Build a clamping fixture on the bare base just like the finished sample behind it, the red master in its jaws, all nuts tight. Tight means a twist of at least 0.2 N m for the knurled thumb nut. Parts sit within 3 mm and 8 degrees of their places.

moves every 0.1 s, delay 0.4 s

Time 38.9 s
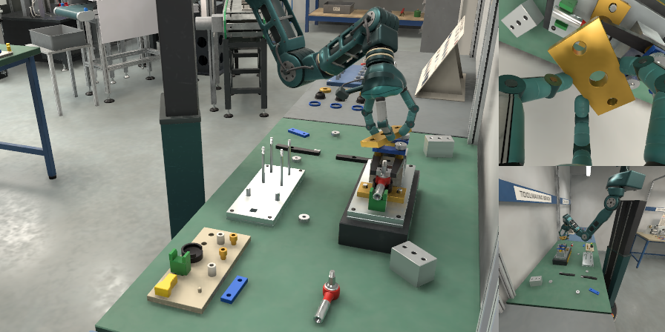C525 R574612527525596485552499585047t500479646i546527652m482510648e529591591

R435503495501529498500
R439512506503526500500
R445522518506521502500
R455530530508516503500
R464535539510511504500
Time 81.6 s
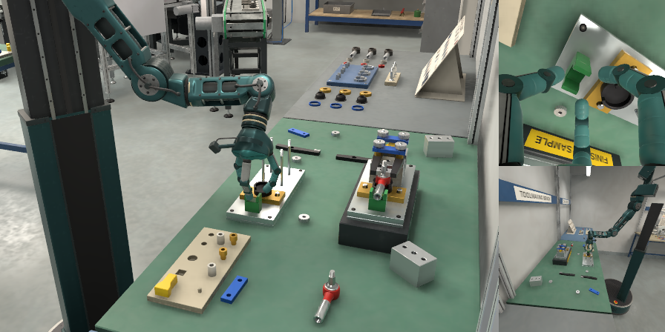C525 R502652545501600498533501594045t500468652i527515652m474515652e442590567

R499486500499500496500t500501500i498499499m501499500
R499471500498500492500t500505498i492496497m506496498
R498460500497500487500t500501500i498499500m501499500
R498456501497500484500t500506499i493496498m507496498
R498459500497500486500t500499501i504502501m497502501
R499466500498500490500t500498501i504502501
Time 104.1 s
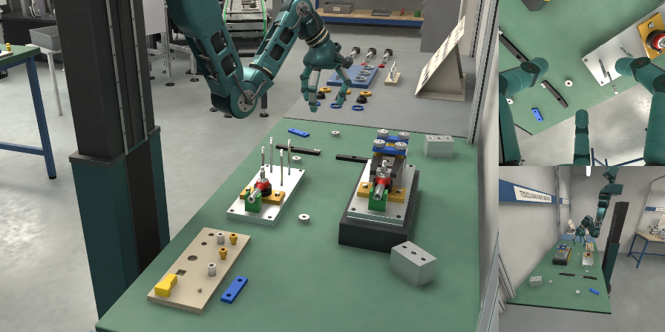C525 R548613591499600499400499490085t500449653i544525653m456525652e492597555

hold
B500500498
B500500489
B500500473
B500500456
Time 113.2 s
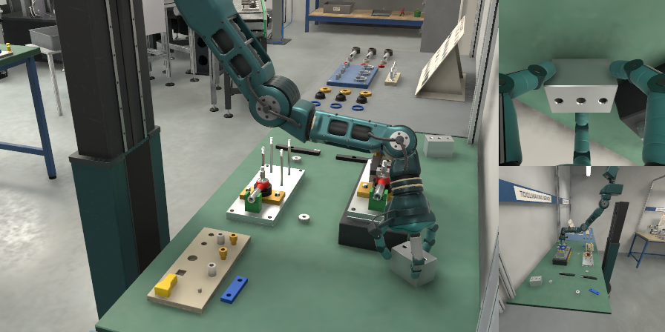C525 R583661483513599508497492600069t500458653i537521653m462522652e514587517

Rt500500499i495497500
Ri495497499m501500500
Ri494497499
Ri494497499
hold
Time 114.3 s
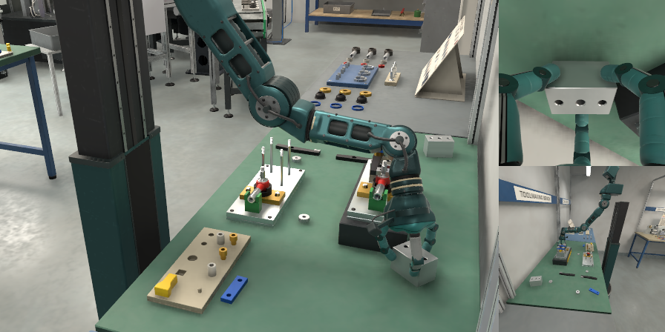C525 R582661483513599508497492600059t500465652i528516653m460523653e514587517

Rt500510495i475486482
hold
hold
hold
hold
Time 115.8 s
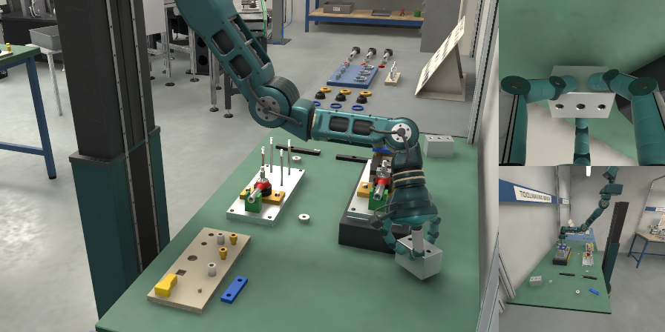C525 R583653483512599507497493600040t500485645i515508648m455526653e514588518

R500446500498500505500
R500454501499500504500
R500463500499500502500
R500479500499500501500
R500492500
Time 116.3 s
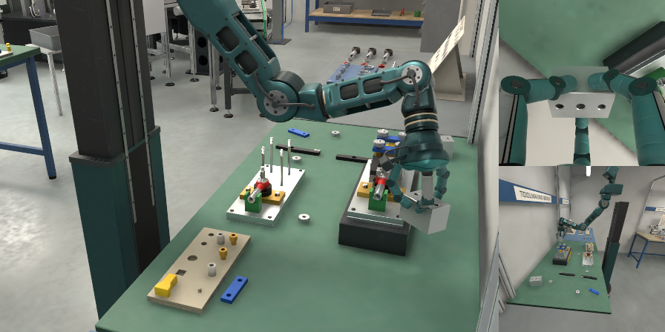C525 R583624483503600501497499600040t500485645i515508648m455526653e520583518

hold
hold
hold
hold
hold
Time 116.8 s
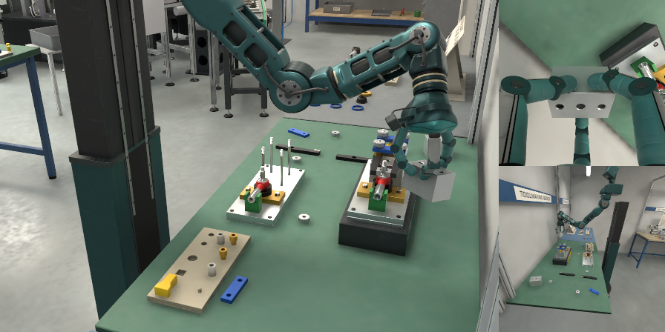C525 R583612483499600499497501600040t500485645i514508648m455526653e524580517

R499498501
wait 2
R499498500
hold
B498500502
B492500508
B483500517
B473499526
R496496503 B464499535
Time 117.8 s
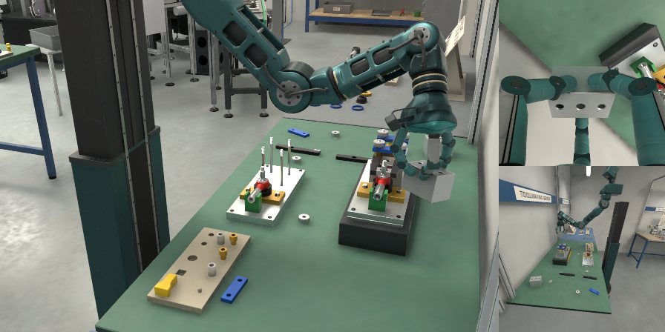C525 R583613483499600500496500600040t500485645i514508648m455526653e523580518

B456498541
R497496502 B449498548
B443497554
R498497500 B439497558
B435496561
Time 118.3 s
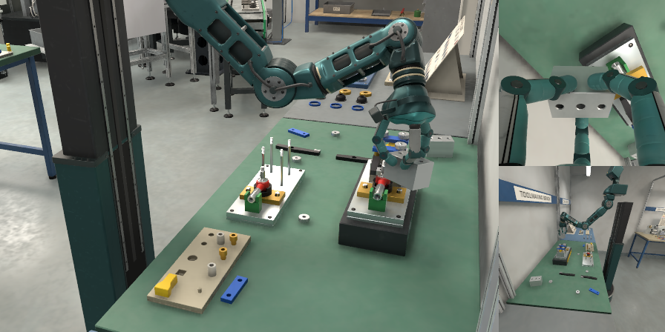C525 R573613502499600499486500599040t500485645i514508648m455526653e510580530

B432496564
B431496565
B431496565
B433496564
B435496562
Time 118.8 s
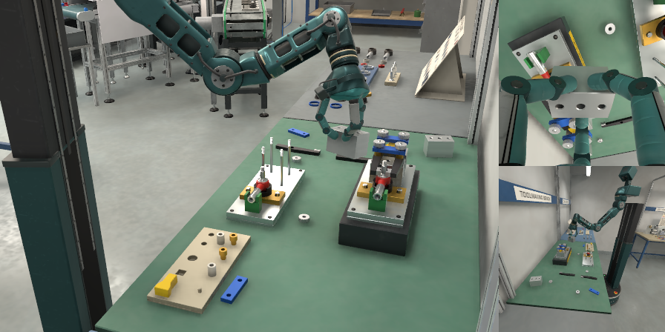C525 R545613539499600499464501593040t500485645i514508648m455526653e478580552

B439496557
B444497552
B450497546
R501499499501500500500 B457498540
B464498532
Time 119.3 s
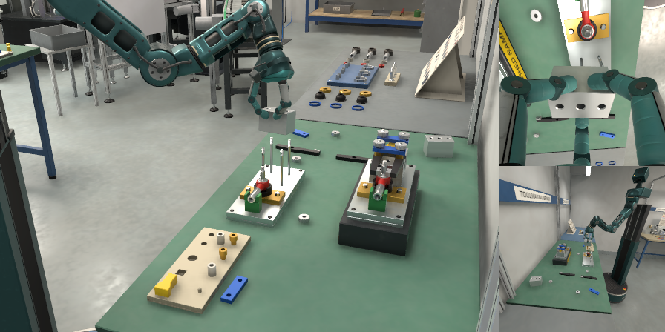C525 R507612570500600499443501582039t500485645i514508648m455526653e439580567

B473499524
B482499516
R503499499 B492499508
B501499508
B510499517
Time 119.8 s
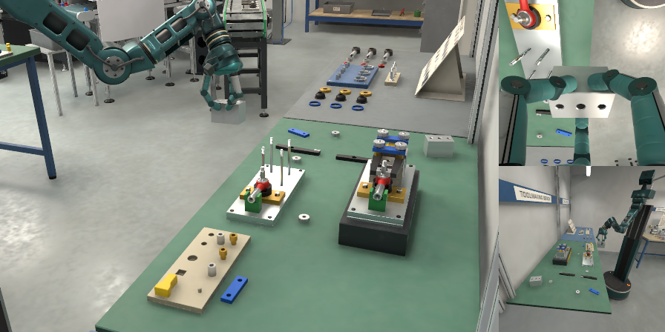C525 R479612584500600500431500573039t500485645i514508648m455526653e414580571

B518500533
B525500548
R500499504 B532501560
B537502570
B540503576
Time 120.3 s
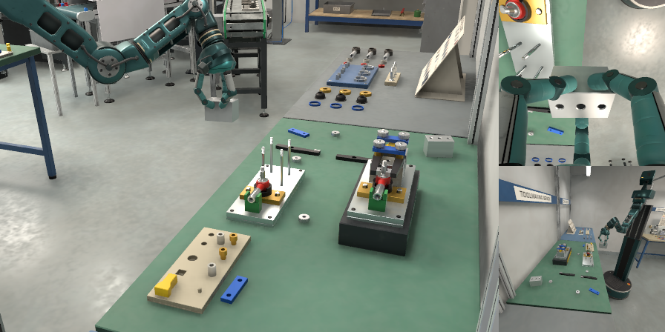C525 R480612590500600500428500569039t500485645i514508648m455526653e414580575

B542503578
B543503577
B542503575
B538503570
B533503560
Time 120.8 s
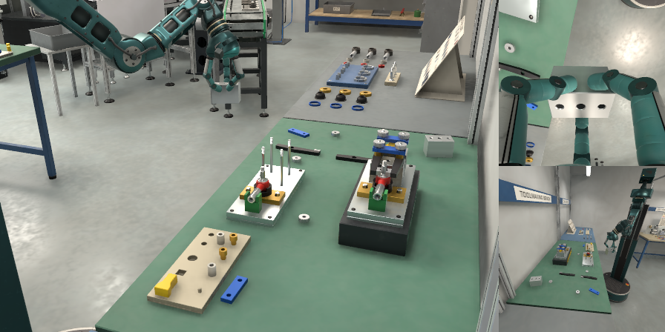C525 R480613633500600500413500550039t500485645i514508648m455526653e420580601

B527502549
B520502534
B511501519
R500496496
R500496495
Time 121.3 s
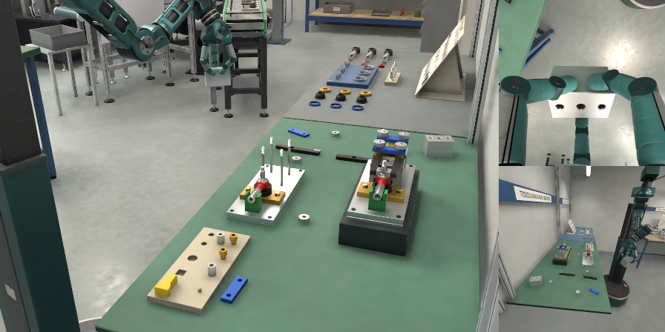C525 R470613676500600499404500527039t500485645i514508648m455526653e419580627

hold
hold
hold
hold
hold
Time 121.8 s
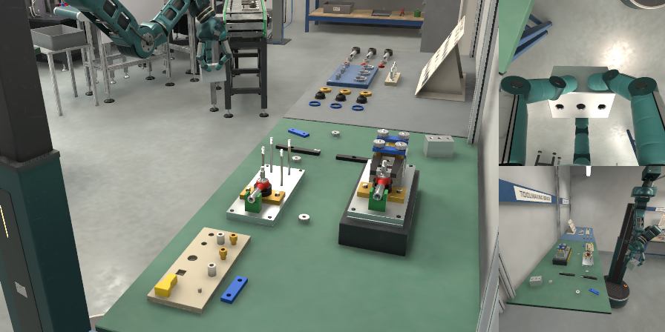C525 R468612678500600500403500525039t500485645i514508648m455526653e419580631

R500498499
hold
hold
R502490492501501500500 B500500500
R506483483501503500500
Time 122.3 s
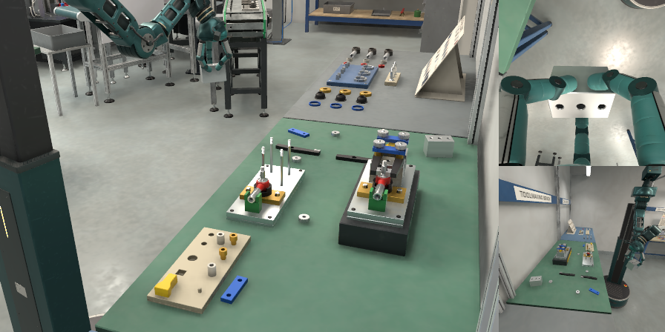C525 R469613678500600499403500525039t500485645i514508648m455526653e419580631

R513486468501506500500
R517494456501507500500
R519500450501507500500
R519503451502507500500
R518504452502508500500
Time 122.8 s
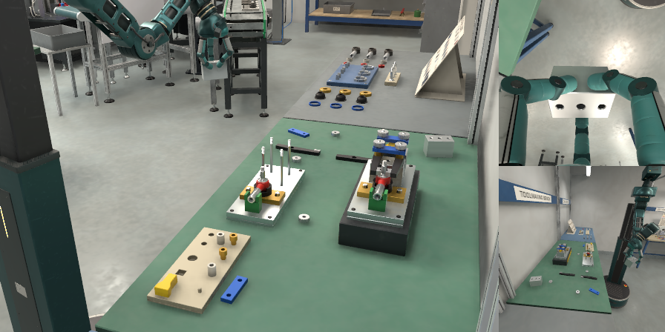C525 R473608668500600500405500531039t500485645i514508648m455526653e421581628

R518504452502508500500
R518504452502507500500
R519504452502507500500
R519504452502507500500
R519504451502507500500
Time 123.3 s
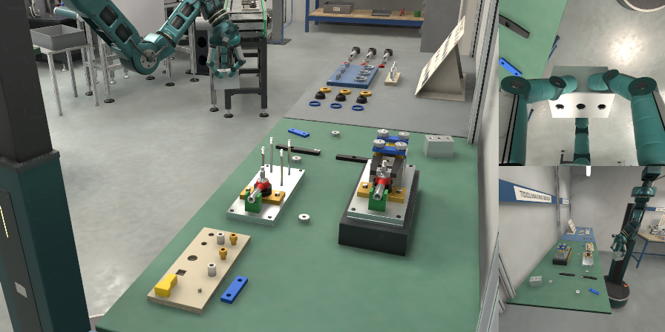C525 R483611644500600504410499543039t500485645i514508648m455526653e424588613

R518504452502507499500
R518503453502507499500
R518504452502507500500
R518504452502508500500
R519504452502508500500
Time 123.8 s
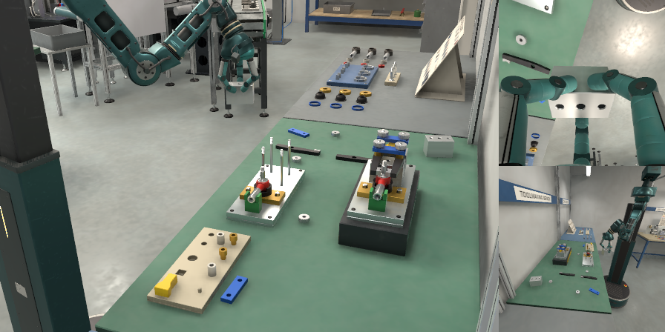C525 R493614618501600507416497554039t500485645i514508648m455526653e428591600

R519504452502507500500
R518504452502507500500
R518506453502508500500
R516513458501507500500
R513518465501506500500
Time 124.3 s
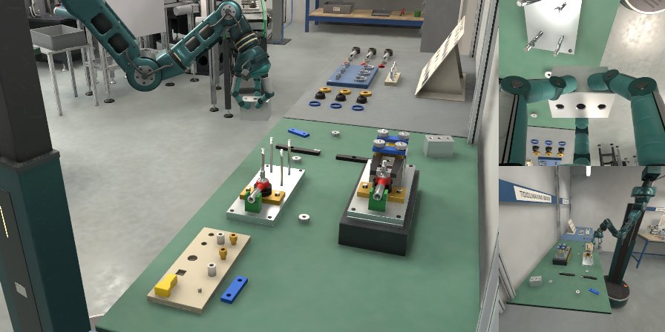C525 R504617592501599511424494565039t500485645i514508648m455526653e433590588

R507518480500504500500
R502514493
R499507501500500499500
hold
R499498501
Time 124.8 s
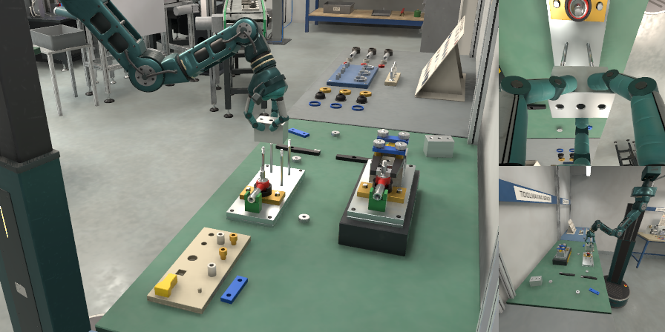C525 R512625572501599513433491573039t500485645i514508648m455526653e437588580

hold
hold
R499501500500500500500
R499505500
R499506500
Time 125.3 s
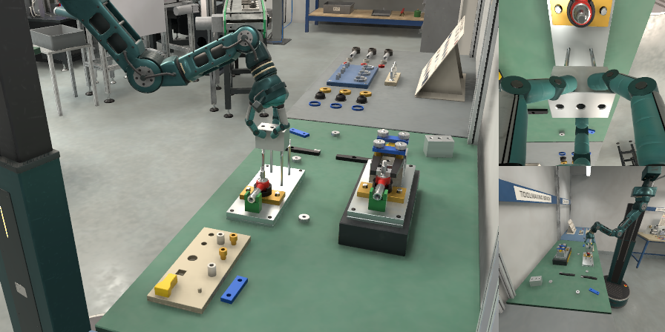C525 R512628572502599513433492573039t500485645i514508648m455526653e436588580

R499506500
R499503499500500500500
hold
hold
R499507499
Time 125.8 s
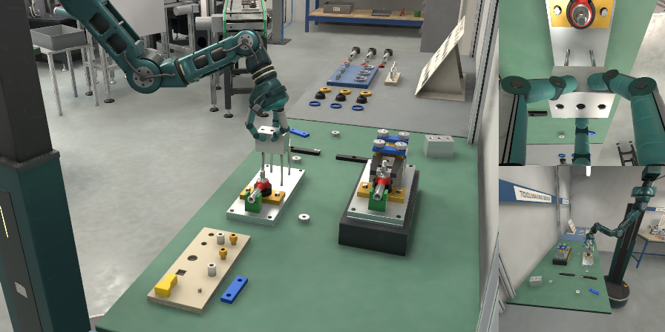C525 R512631573502599513433492574039t500485645i514508648m455526653e435589580

R499516499
R499521500
R499523500
R499523500
R499523500
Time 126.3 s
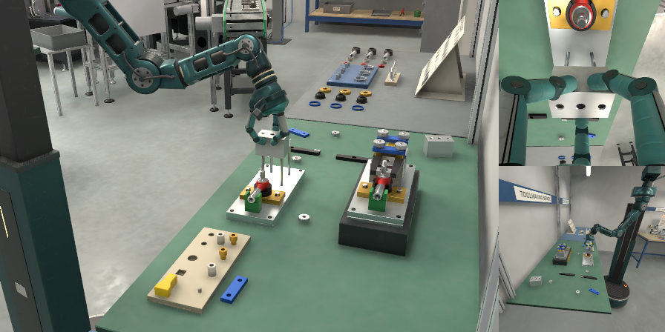C525 R512635573501599513433492573039t500485645i514508647m454526653e435589580

R499522499
R499521499
R500519499
R500515499
R500508499
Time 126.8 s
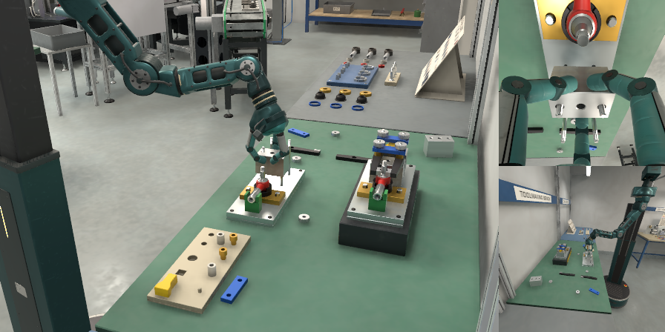C525 R512649573501599512433491573039t500485645i514508647m454526653e433590580

hold
hold
R499500500500500500500m549472478
Rt500498500i489493492m539477486
Rt500476507i514508504m517490498
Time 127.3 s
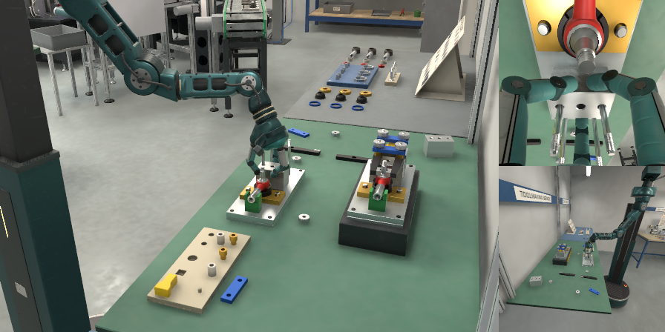C525 R512656572501599512433492573039t500485645i514508647m454526653e434590580

Rt500464508i532519505m499500500
Rt500462506i536521505m497502500
Rt500478501i527516501m495503499
Rt500492499i511506499
Ri502501500
R500499500t500501500
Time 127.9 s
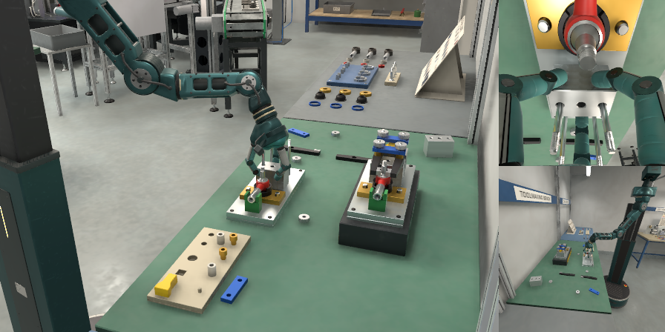C525 R513656573502599512432492573071t500458653i532519652m455526653e434590580

R500493501
R500487501m501499500
R500485500
R499486500
R499491500
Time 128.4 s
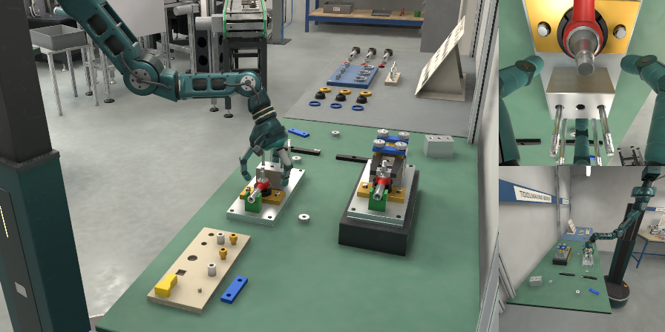C525 R512655572501599512433492574097t500444652i549528653m450529652e434590580

hold
hold
hold
hold
hold
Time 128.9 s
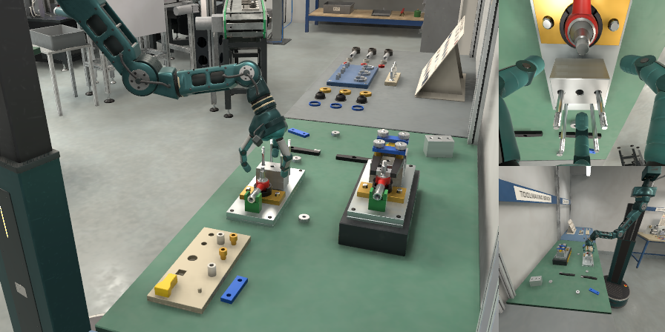C525 R512649572501599512433492573096t500444652i549528653m451528652e433590580

R500486500499500500500t500504500i496498500m505497501
R501472500498500500500
R501460501496500501500t500500499i500500499m501500500
R500452501494500501500t500508499i490494499m511494499
R500448501494499501500t500501500i498499500m501500500
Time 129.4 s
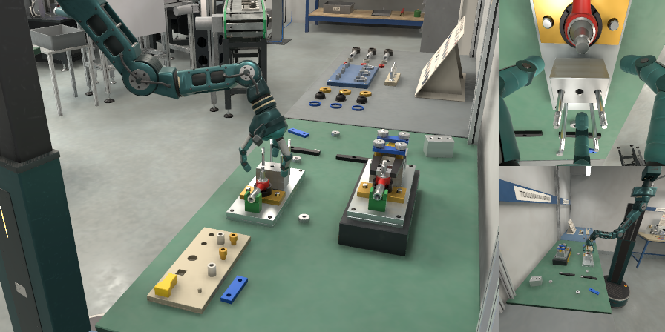C525 R512647572501599512433492574094t500445653i548528653m452528652e433590580

R500449501495499501500t500507500i491495499m509495499
R500456500496500501500t500497500i503502500m496502500
R500468500497500501500t500498500
R500483501
R500494501
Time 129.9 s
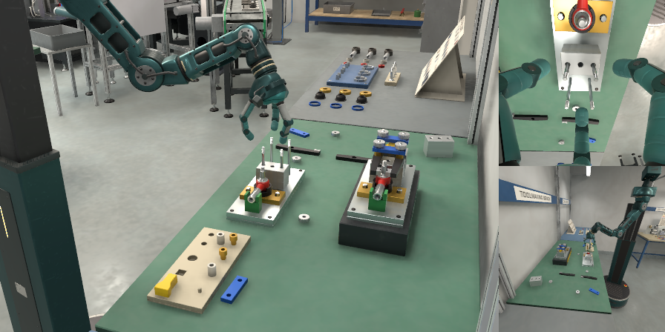C525 R512622572501600503432499573079t500451652i541524652m459524652e438587582

R500499500
hold
hold
B506500497
B518500491
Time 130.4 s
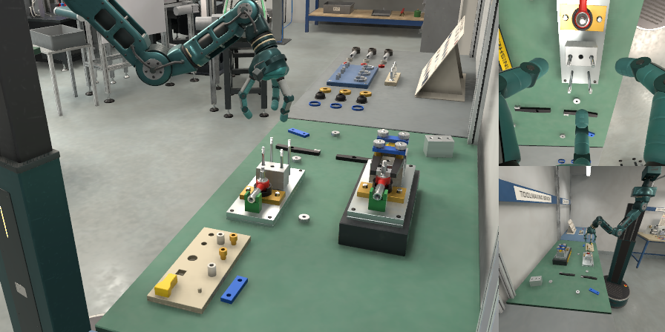C525 R512613573500600500432500573085t500449652i544526652m456525652e441585583

B531500485
B541499479
B550499474
R503502502 B558498471
R501501500 B562498469
B564498469
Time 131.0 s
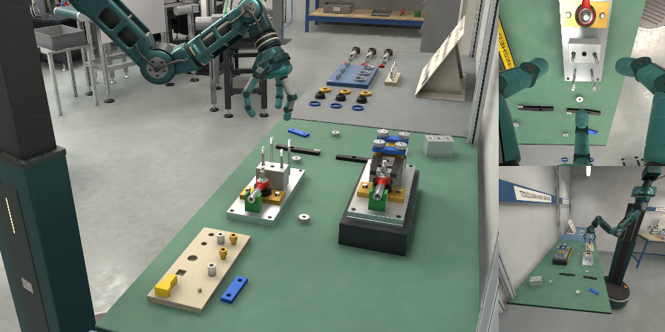C525 R517612575501600500434500575085t500449652i544526652m456525652e449585590

B563498470
B560498471
B555498474
B546499478
B536499484
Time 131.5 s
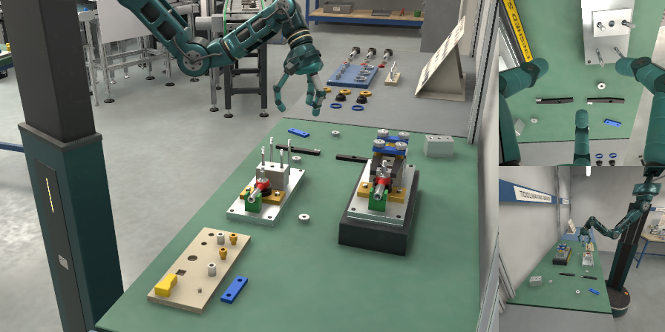C525 R538613585500600500443500582085t500449652i544526652m456525652e472585607

B524499489
R497498498 B511500495
B504500496
B505500490
B510500480
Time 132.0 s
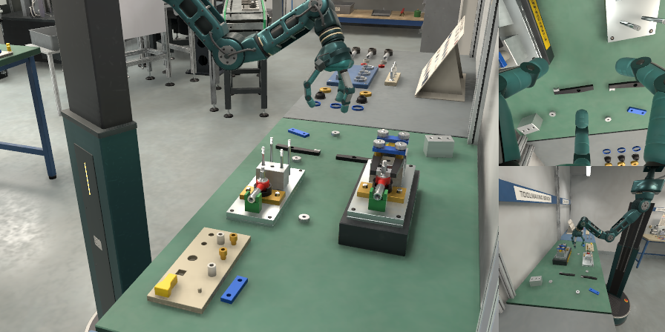C525 R556613591500600500451500587085t500449652i544526652m456525652e489585618

B515499470
R504502501 B519499461
B524499454
B528498447
R499500499 B531498440
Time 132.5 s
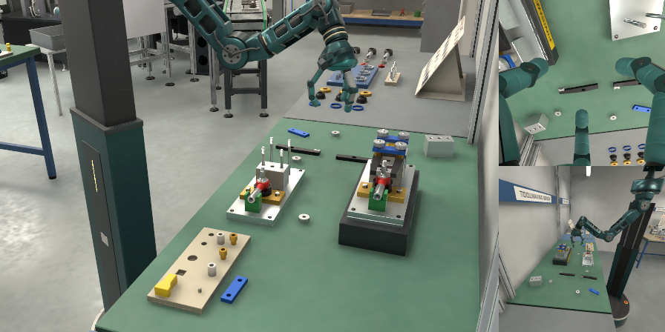C525 R557612587500600500455500589085t500449652i544526652m456525652e493585617

B534498435
B536497431
B539497425
B540497423
R500500499 B541497421
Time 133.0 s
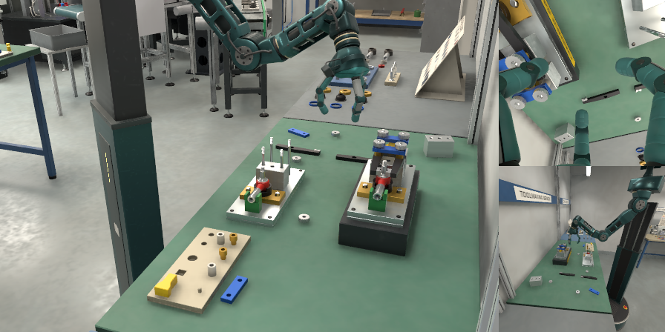C525 R561613569500600500473500596085t500449652i544526652m456525652e504585611

R499500499500501500500 B541496419
B541496420
B540497423
B539497427
B538497428
